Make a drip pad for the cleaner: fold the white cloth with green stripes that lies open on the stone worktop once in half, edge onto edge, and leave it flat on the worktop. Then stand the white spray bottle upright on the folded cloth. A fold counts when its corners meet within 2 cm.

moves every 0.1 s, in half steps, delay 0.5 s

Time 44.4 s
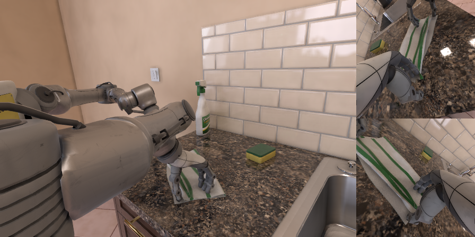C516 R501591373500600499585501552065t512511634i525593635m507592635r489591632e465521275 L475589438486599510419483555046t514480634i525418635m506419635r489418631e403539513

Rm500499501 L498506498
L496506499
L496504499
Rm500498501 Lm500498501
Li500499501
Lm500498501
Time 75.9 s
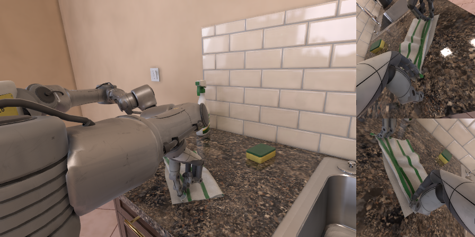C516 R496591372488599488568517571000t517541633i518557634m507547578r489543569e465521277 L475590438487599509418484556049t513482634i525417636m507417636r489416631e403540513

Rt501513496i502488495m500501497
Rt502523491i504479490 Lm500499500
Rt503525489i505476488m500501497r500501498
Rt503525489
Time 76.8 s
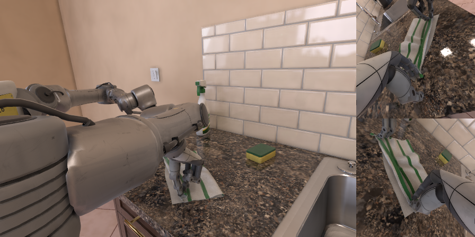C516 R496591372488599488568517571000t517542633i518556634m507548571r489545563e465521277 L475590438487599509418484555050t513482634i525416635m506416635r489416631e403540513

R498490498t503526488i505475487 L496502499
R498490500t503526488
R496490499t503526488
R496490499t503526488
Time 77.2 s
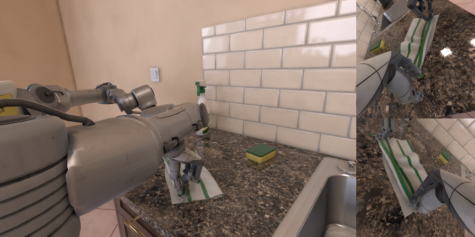C516 R496591372488599488568517571000t517542634i518555634m507549569r489546561e466521277 L475590438487599509418484556050t513482634i525416635m506416635r489416631e403540513

R498492500t503526488
R498494498t503526488
Rt503526488
R498498498t503526488
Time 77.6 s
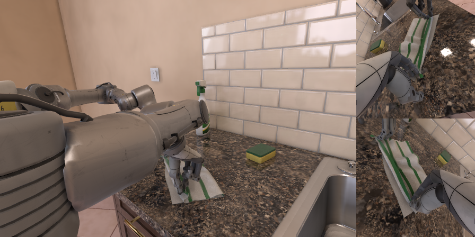C516 R496589372488599488568517571000t517542634i518555634m507549568r489546560e465520277 L475590438487599509418484556049t513482634i525416635m506416635r489416631e403540513

Rt503526488 Lm500499500
Rt503526488 L498502500
R497498497505500495500t503526488 L498492500
R495496497510502490500t503526488 L498480500
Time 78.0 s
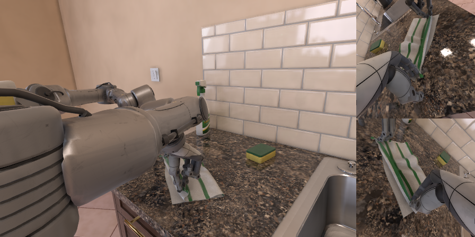C516 R496587372488599488568517571000t517542634i518555634m507549568r489546560e465519277 L475590438487599509418484556049t513482634i525416635m506416635r489416631e403540513

R495496495513504487500t503526488 L499472496500502500500
R495496495514504485500t503526488 L499470494498502500500i500501500
R495498495513502487500t503526488 L507466489496504501500m500501500
R495498495513502487500t503526488 L516462483494504501500
R495498495513502487500t503526488 L529464472493506503500
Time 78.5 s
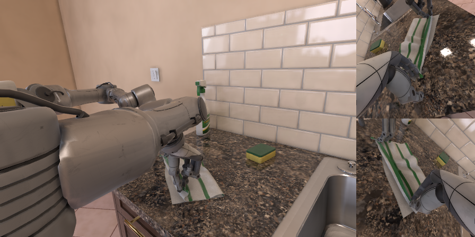C516 R496587373491599490569514571000t517542634i518555634m507549568r489546560e465519276 L475589438486599509419483556050t513482634i525416635m506416635r489416631e403539513

R495498495513504487500t503526488 L537466461493506503500
R495498497513504487500t503526488 L542472450491506502500
R495498495513502487500t503526488 L543478444491508502500
R495496495513502487500t503526488 L545486438490508500500
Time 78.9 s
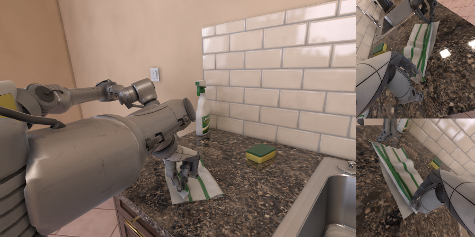C516 R496587372501600500571500570000t517542634i518555634m507549568r489546560e463520271 L477583436486599507420484558050t513482634i525416635m506416635r489416631e404536513

R495496497513504487500t503526488 L546490434490508500500
R495498497514504485500t503526489i505476488 L545494436489508502500
R495500495514502485500t503526489 L545496438489508502500
R495498495513502487500t503526489 L542498442492508500500
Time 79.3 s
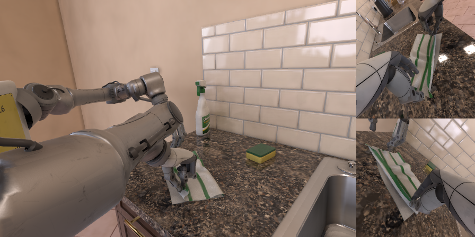C516 R496587372511599509572486568000t517542634i518555634m507549568r489546560e461522266 L485577428484599502423486562049t513482634i525416635m506416635r489416631e415539508

R495498497513504489500t503527488 L537500443492506500500
R497498497508502492500t503527488i505475487 L530500449492504498500
Rt503527488 L524500458494504499500
Rt503527488 L520500468494504499500
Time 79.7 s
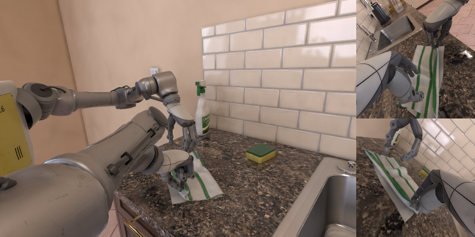C516 R496586372521596518571472564000t517542634i518554634m507549568r489546560e459527261 L495575414482598496427490568049t513482634i525416635m506417635r489416631e429545499

Rt503527488 L514498476
Rt503527488 L505498487498502500500
Rt503527488
Rt503527488
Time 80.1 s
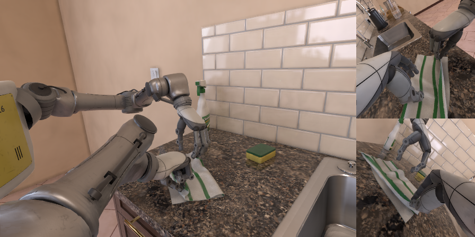C516 R496586371528593525570463561000t517542634i518554634m507549568r489546560e457533258 L503576403481598492430493572049t513482634i525416635m506417635r489416631e439549490

Rt503527488
Rt503527488
Rt503527488
Rt503527488 L498500500
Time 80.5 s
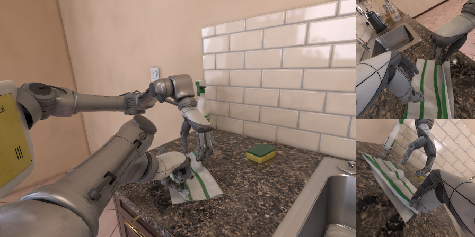C516 R496586372528593524570463561000t517542634i518554634m507549568r489546560e457533257 L505576399481598490432494573049t513482634i525416635m506417635r489416631e443550486

Rt503527488
Rt503527488
Rt503527488 L498498500
Rt503527488
Rt503527488
Rt503527488 Lt500501501i500498501
Rt503527488 Lt499507502i498491502m499511495r500506498
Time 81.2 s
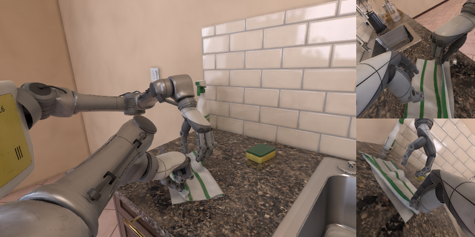C516 R496586372528593524570463561000t517542634i518554634m507549568r489546560e457533257 L506576399481598490432494573049t513482634i525416635m506417635r489416631e443550486

Rt503527488 Lt497516501i495482501m499528478r499525487
Rt503527488 Lt496523499i494480499m500534457r499537465
Rt503527488 Lt497521498i494481497m501521458r500531449
Rt503527488 Lm501509473r501516460
Rt503527488 Lm501501488r501504480
Rt503527488 Lm500501493r501501493
Rt503527488 Lr501499495
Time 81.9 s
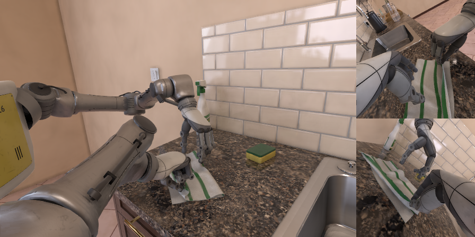C516 R496586372528593524570463561000t517542634i518554634m507549568r489546560e457533257 L506576399481598490432494573057t511493635i521402637m506438621r488434623e443550486

Rt503527488 L499498496t501494501i499503501r500499496
Rt503527488 L502498490t501491501i499507501
Rt503527488 L506500483498502502500t502489501i500510501
Rt503527488 L507500477t502489500i500510500
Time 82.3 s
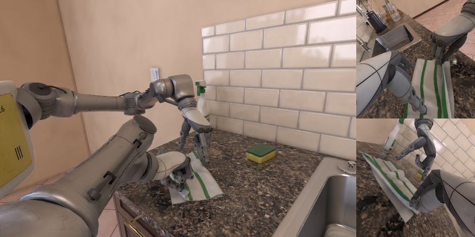C516 R496586372528593524570463561000t517542634i518554634m507549568r489546560e457533257 L506576399481598490432494573074t509510633i517387634m507453583r489458576e443550486

Rt503527488 L510500472496502501500t502490500i500510500
Rt503527488 L514502466496504501500t502491500i500510500
Rt503527488 L515504462496504501500t502491500i500510500
Rt503527488 L516504458495504503500t502490500i500510500
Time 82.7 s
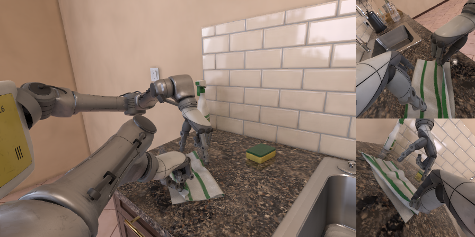C516 R496586372528593524570463561000t517542634i518554634m507549568r489546560e457533257 L506576398481598490432495573064t510503634i516393636m506453580r489457572e443550485

Rt503527488 L516504456493504503500t502491500i500511500
Rt503527488 L514508454494504501500t501491500i500511500
Rt503527488 L512514456494504501500t501492500i500511500
Rt503527488 L511520459495504503500t501493500i500511500
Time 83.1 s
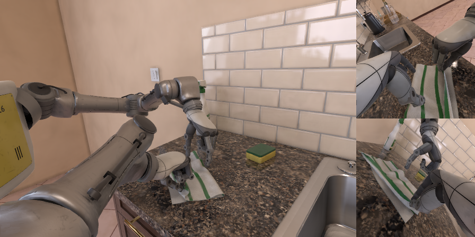C516 R496586372528593524570463561000t517542634i518554634m507549568r489546560e457533257 L509577391479597487434496575045t512491634i516407636m506453580r489457571e447552481

Rt503527488 L509526467495504503500t501493500i500511500
Rt503527488 L506530475494504501500t501491500i500506500
Rt503527488 L500532482494504501500t501491500i500506500
Rt503527488 L498530489t500496499i501507498
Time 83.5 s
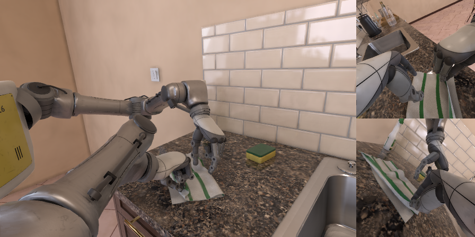C516 R496586372528593524570463561000t517542634i518554634m507549568r489546560e457533257 L512579382476596484437497577027t514479634i516420636m506453580r489457571e452554473

Rt503527488 L497524495498502502500t501486495i503519494m500500497r500499497
Rt503527488 L496518499t500499500i500501500m500499500r500499500
Rt503527488 L498512500498502500500t500498500i500499500
Rt503527488 Lt500490497i501507497m500500499r500500499
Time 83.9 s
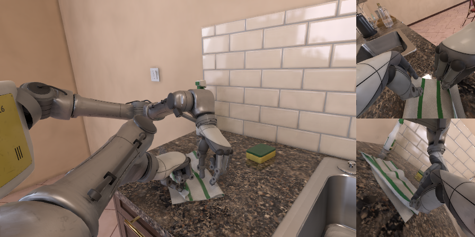C516 R496586371528593524570463561000t517542634i518554634m507549568r489546560e457533257 L515585375474595481439499579012t515470634i517431636m507453580r489457571e454558467

Rt503527488 Lt500502501i499495501m500501501r500501501
Rt503527488 Lt500499500i500499501m500501500r500501500
Rt503527488 Lt499507502i499491503m500500501r500500501
Rt503527488 Lt499504501
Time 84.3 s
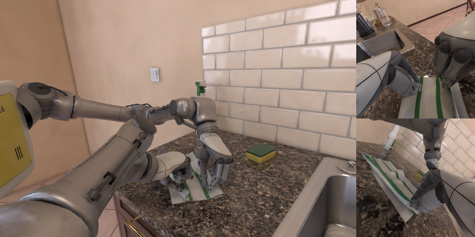C516 R496586371528593525570463561000t517542634i518554634m507549568r489546560e457533257 L514590374473594480441500580000t517462633i518441634m507453579r489456570e453561466

Rt503527488 L496502499i499496501
Rt503527488 L496506499
Rt503527488 L498508500
Rt503527488 L498506500
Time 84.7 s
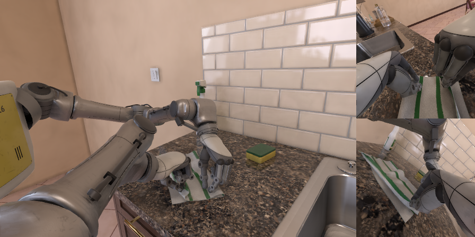C516 R496586371528593525570463561000t517542634i518554634m507549568r489546560e457533257 L514590374473594479441500581000t517461633i518439634m507453580r489457571e453562466

Rt503527488 L498506500
Rt503527488 L498506502
Rt503527488 Lt500500501i499498501
Rt503527488 L498506500
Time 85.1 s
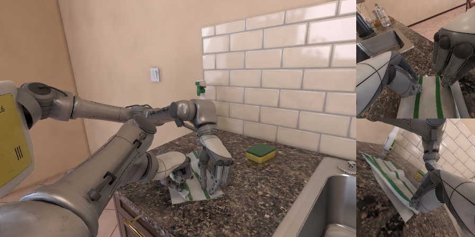C516 R496586371528593525570463561000t517542634i518554634m507549568r489546560e457533257 L514591374473594479441500581004t516465634i517435635m507453580r489456571e453562466

Rt503527488
Rt503527488
Rt503527488
Rt503527488 L498506500
Rt503527488
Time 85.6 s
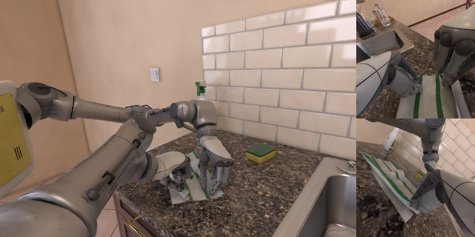C516 R495586371528593525570463561000t517542634i518554634m507549568r489546560e457533257 L514592374473594479441501581004t516464634i517435635m507453580r489456571e453563466

Rt503527488 Li500497500
Rt503527488
Rt503527488 Lt500501500i499497500
Rt503527488
Rt503527488
R496498499t503527488 Lt500501500
R494498499t503527488
R492498498t503527488
R491496496t503527488
R491496496t503527488
R491496496t503527488
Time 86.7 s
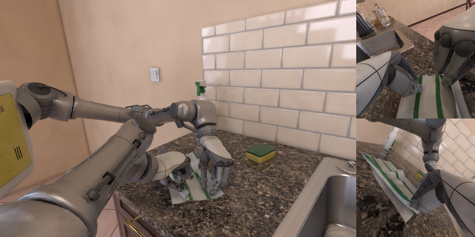C516 R495586371528593525570463561000t517542634i518554634m507549568r489546560e457533257 L514592374473594480441500581005t516464634i517434635m507453580r489456571e453562465

R490496498t503527488
R490496498t503527488
R490496498t503527488
R490496498t503527488
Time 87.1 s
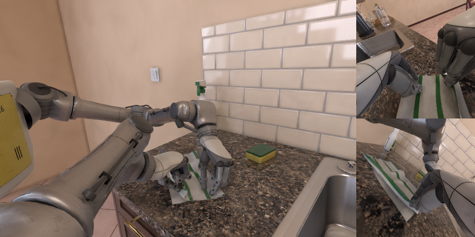C516 R494585371528593525570463561000t517542634i518554634m507549568r489546560e457533257 L514592374473594479441500581005t516465634i517434635m507453580r489456571e453562465

R492498498t503527488
Rt503527488
Rt503527488 Li499498501
Rt503527488
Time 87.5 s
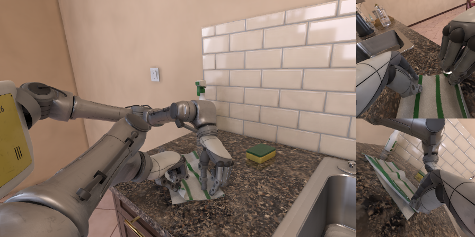C516 R492585370528593524570463561000t517542634i518554634m507549568r489546560e456533256 L514592374473594479441500581005t516465634i517434635m507453580r489456571e453562465

Rt503527488
R498498500t503527488
Rt503527488
R498498500500502500500t503527488
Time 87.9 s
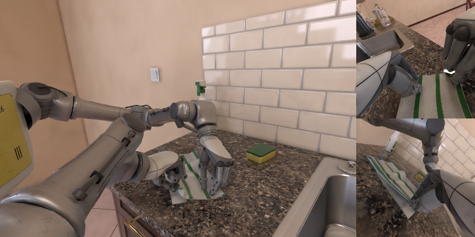C516 R491585370528593525570463561000t517542634i518554634m507549568r489546560e456533256 L514592374473594479441500581005t516465634i517434635m507453580r489456571e453562465

R498500502500510498500t503527488
R495500503501516496500t503527488
R493498505503520497500t503527488
R493498505503522497500t503527488
R493500505501522494500t503527488
R495500505501522494500t503527488
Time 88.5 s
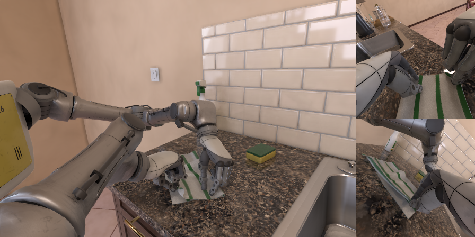C516 R491585370529593524571463560000t517542634i518554634m507549568r489546560e456533256 L514592374473594479441501581005t516465634i517435636m507453580r489456571e453563465

R493500505501522496500t503527488 Li499497500
R493500503501522496500t503527488
R493500503501522496500t503527488
R493500505501522496500t503527488
